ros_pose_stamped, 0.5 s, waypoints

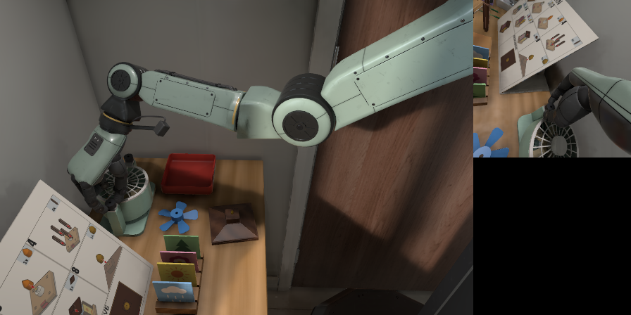R 762 -88 864, 0 -1 -100, 65 76 0, 8, tips 20 37 149, 21 75 151, 8 53 77, -13 51 68. Base. Camera 468 411 1426, 3 -76 -65, -100 -4 0
pose: {position: {x: 0.7621, y: -0.0876, z: 0.8640}, orientation: {x: 0.345, y: 0.939, z: -0.003, w: 0.002}}
gripper: {position: 0.0077}
thumb: {thumb_x: 0.0200, thumb_y: 0.0372, thumb_z: 0.1487}
index: {index_x: 0.0215, index_y: 0.0746, index_z: 0.1508}
middle: {middle_x: 0.0080, middle_y: 0.0534, middle_z: 0.0769}
ring: {ring_x: -0.0134, ring_y: 0.0510, ring_z: 0.0685}
base: {forward: 0.0000, left: 0.0000, turn_left: 0.000}

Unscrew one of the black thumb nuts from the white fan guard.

pose: {position: {x: 0.7622, y: -0.0880, z: 0.8667}, orientation: {x: 0.340, y: 0.940, z: -0.004, w: 0.002}}
gripper: {position: 0.0000}
thumb: {thumb_x: 0.0200, thumb_y: 0.0428, thumb_z: 0.1476}
index: {index_x: 0.0218, index_y: 0.0692, index_z: 0.1496}
middle: {middle_x: 0.0080, middle_y: 0.0533, middle_z: 0.0804}
ring: {ring_x: -0.0134, ring_y: 0.0499, ring_z: 0.0712}
